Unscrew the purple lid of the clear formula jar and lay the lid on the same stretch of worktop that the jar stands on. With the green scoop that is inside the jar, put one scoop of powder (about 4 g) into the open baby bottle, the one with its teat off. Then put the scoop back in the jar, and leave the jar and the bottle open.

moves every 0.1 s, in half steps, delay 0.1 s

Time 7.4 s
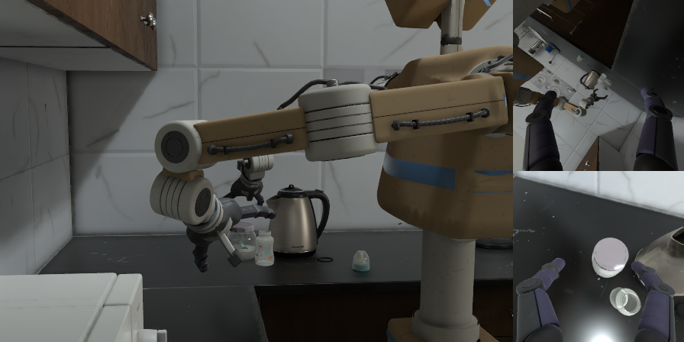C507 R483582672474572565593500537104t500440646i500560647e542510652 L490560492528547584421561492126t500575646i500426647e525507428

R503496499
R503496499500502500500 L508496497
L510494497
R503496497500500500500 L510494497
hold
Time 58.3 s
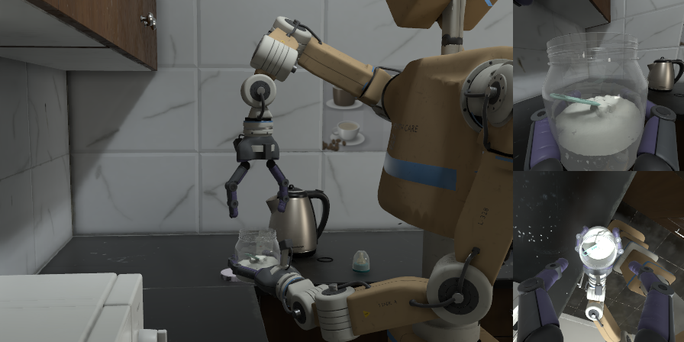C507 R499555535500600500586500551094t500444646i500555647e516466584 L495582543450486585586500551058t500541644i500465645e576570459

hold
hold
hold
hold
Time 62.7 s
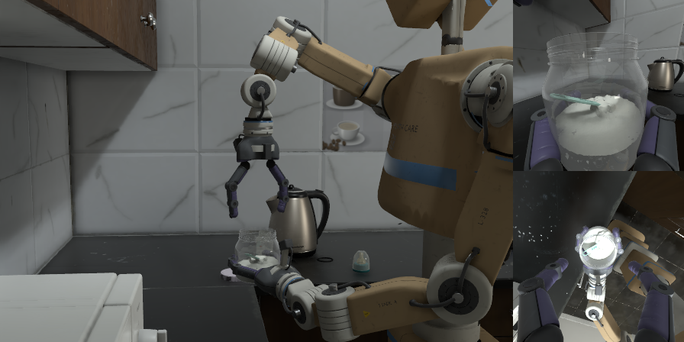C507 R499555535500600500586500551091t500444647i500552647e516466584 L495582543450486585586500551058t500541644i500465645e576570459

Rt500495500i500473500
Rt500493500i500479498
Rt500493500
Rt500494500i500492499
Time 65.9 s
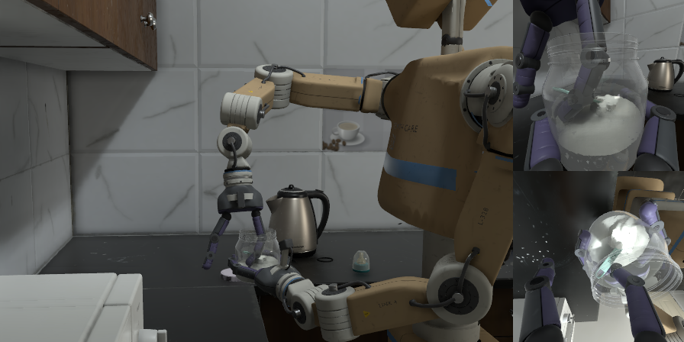C507 R492580530508597477600493507069t500423645i500508647e508491592 L495582543450486585586500551058t500541644i500465645e576570459

R500496500504506501500
R503498499
hold
hold
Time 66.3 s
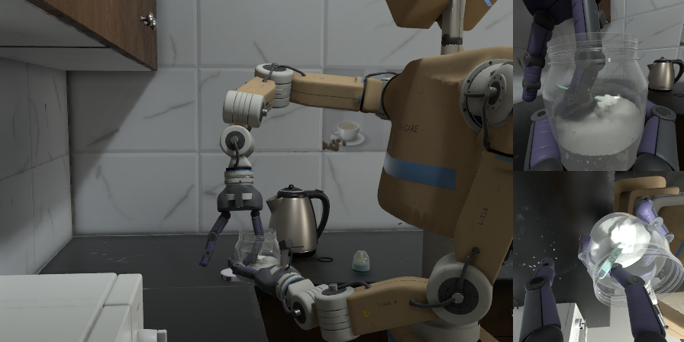C507 R491579530505598479600495499069t500423645i500508647e508491591 L495582543450486585586500551058t500541644i500465645e576570459

hold
hold
R504498500
hold
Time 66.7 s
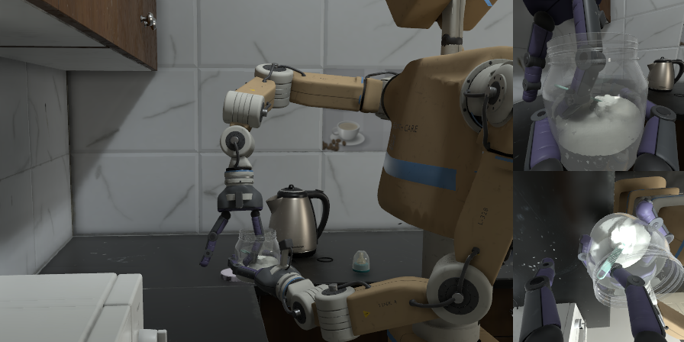C507 R491580530505598480600495499069t500423645i500508647e508491591 L495582543450486585586500551058t500541644i500465645e576570459

hold
hold
hold
hold
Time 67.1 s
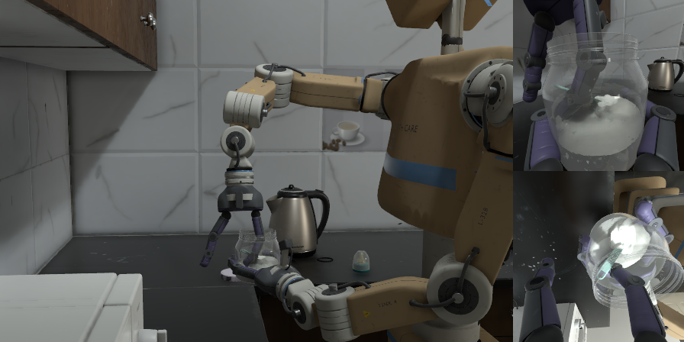C507 R491580530505598479600495499069t500423645i500508647e508491591 L495582543450486585586500551058t500541644i500465645e576570459

hold
hold
hold
hold
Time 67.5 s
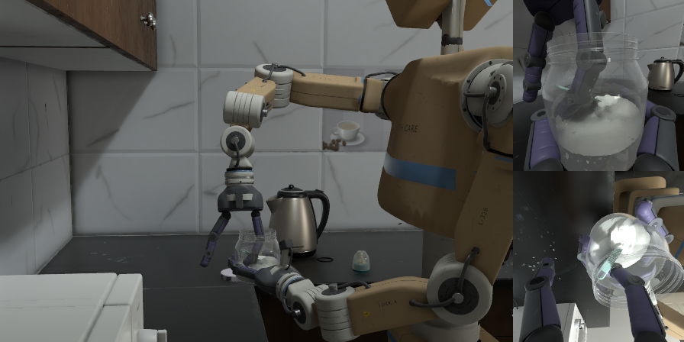C507 R491580530505598479600495499069t500423645i500508647e508491591 L495582543450486585586500551058t500541644i500465645e576570459

hold
hold
hold
hold
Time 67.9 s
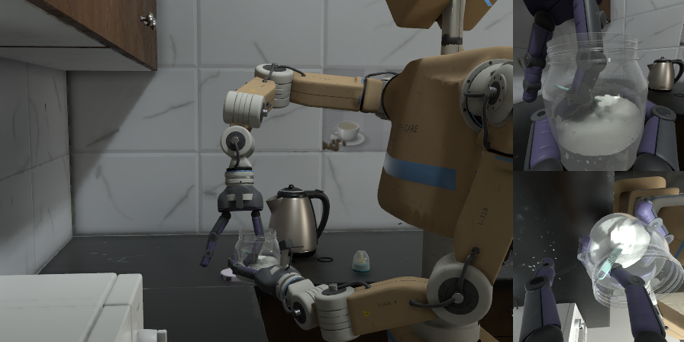C507 R491580530505598479600495499069t500423645i500508647e508491591 L495582543450486585586500551058t500541644i500465645e576570459

hold
hold
hold
hold
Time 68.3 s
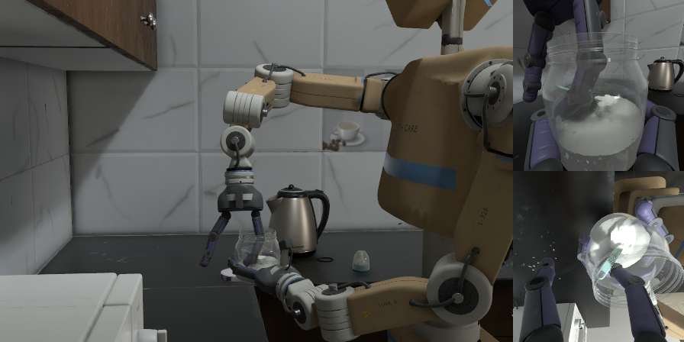C507 R491580530505598479600495499069t500423645i500508647e508491591 L495582543450486585586500551058t500541644i500465645e576570459

hold
hold
hold
hold
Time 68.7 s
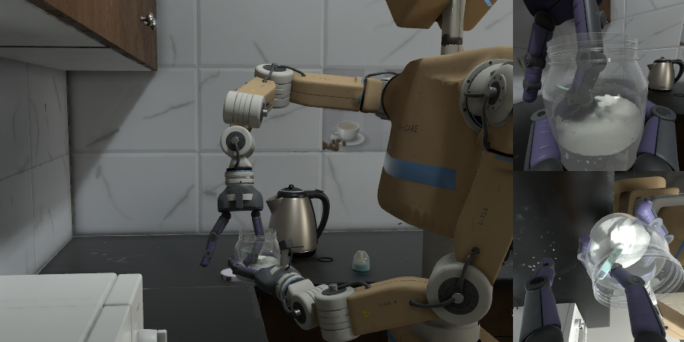C507 R491580530505598479600495499069t500423645i500508647e508491591 L495582543450486585586500551058t500541644i500465645e576570459

hold
hold
hold
hold
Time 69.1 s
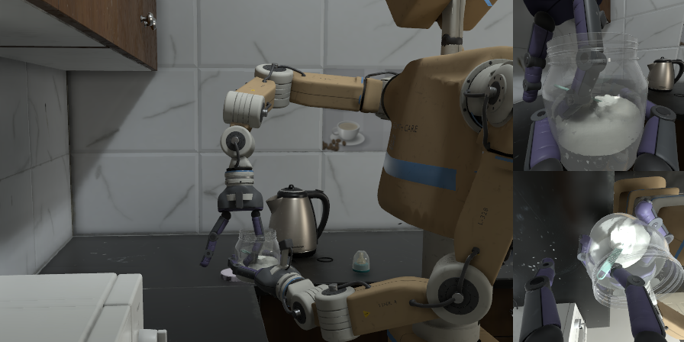C507 R491580530505598479600495499069t500423645i500508647e508491591 L495582543450486585586500551058t500541644i500465645e576570459

hold
hold
hold
hold
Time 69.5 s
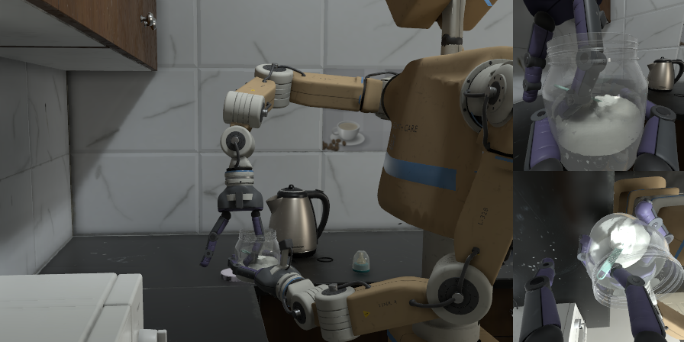C507 R491580530505598479600495499069t500423645i500508647e508491591 L495582543450486585586500551058t500541644i500465645e576570459

hold
hold
hold
hold
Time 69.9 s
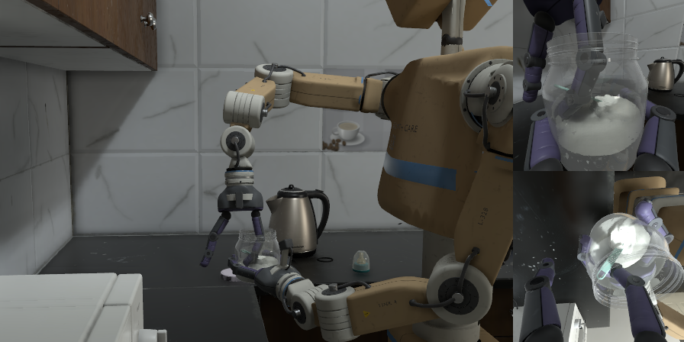C507 R491580530505598479600495499069t500423645i500508647e508491591 L495582543450486585586500551058t500541644i500465645e576570459

hold
hold
hold
hold
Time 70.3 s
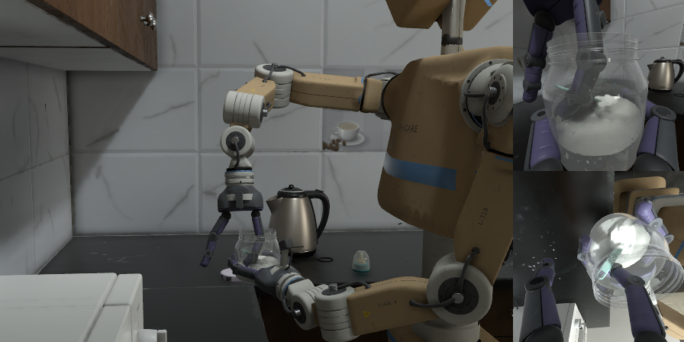C507 R491580530505598479600495499069t500423645i500508647e508491591 L495582543450486585586500551058t500541644i500465645e576570459

hold
hold
hold
hold
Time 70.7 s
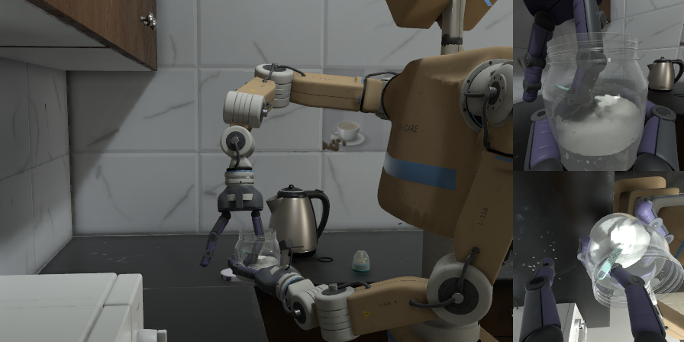C507 R491580530505598479600495499069t500423645i500508647e508491591 L495582543450486585586500551058t500541644i500465645e576570459

hold
hold
hold
hold
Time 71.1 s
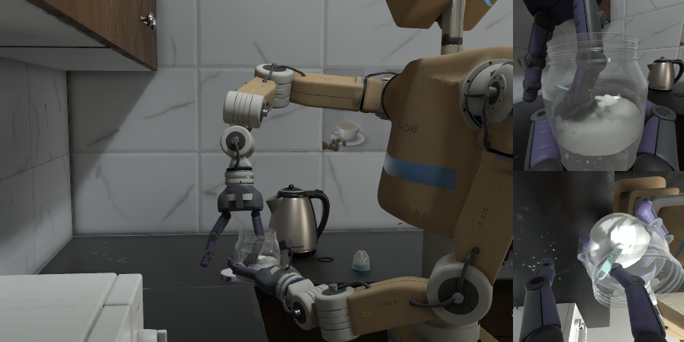C507 R491580530505598479600495499069t500423645i500508647e508491591 L495582543450486585586500551058t500541644i500465645e576570459

R504494506494518515500e501498524
R506492513491536529500
R506490517488542536500
R504490517487542534500
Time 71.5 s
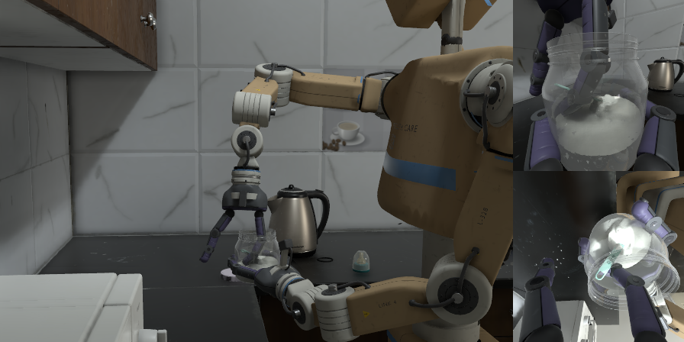C507 R491579532492597477599505486069t500423645i500508647e508491596 L495582543450486585586500551058t500541644i500465645e576569459

R503488514488546525500
R504490512491550518500
R503490510493552506500
R503490510494554498500
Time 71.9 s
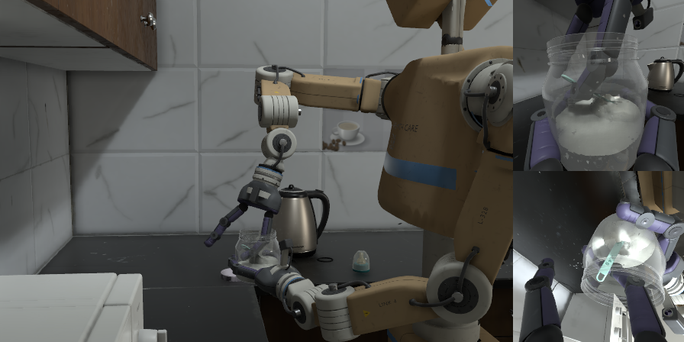C507 R491577535466591477586521454069t500423645i500508647e509491599 L495582543450486585586500551058t500541644i500465645e576569459

R505488510493556491500e500484472
R506488511492556486500e502472477
R507486509492554482500e504470478
R506486507493550478500e503480486
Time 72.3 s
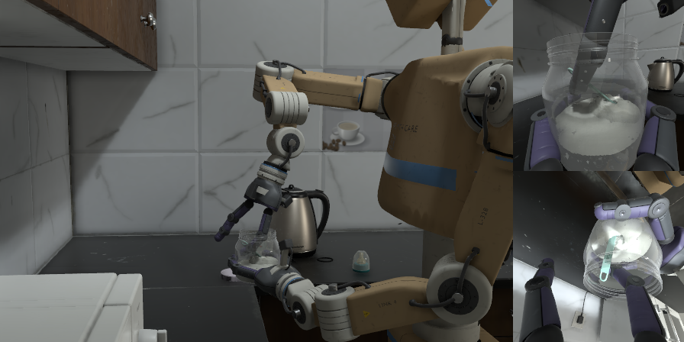C507 R491575538463592486563513423069t500423645i500508647e509488594 L495582543450486585586500551058t500541644i500465645e576570459

R508486507498550471500e502482488
R508484507501544468500e505478482
R508484507505532465500e506474483
R509484505507516464500e508472479
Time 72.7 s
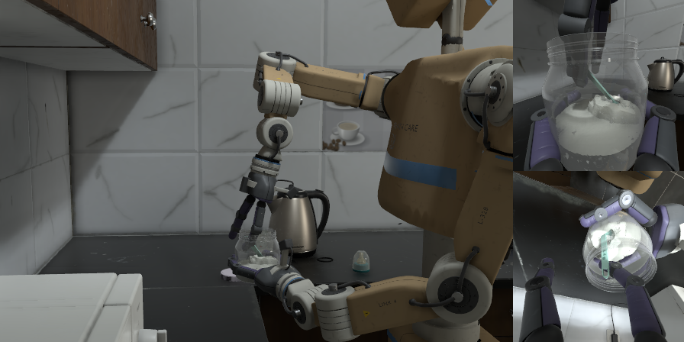C507 R492573540477597495534503406069t500423645i500508647e509483591 L495582543450486585586500551058t500541644i500465645e576569459

R506488502505506476500e506480485
hold
hold
hold
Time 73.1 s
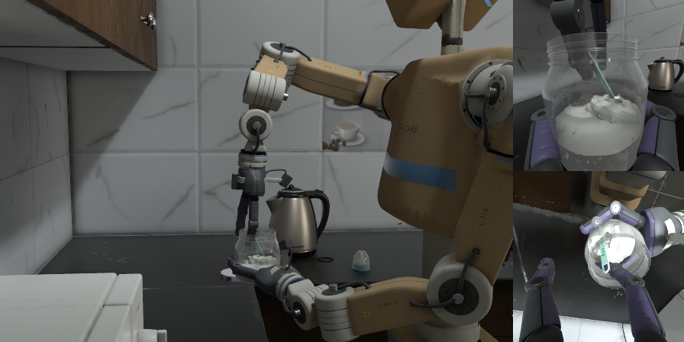C507 R493571540494600499526500404069t500423645i500508647e511479588 L495582543450486585586500551058t500541644i500465645e576570459

hold
hold
hold
hold
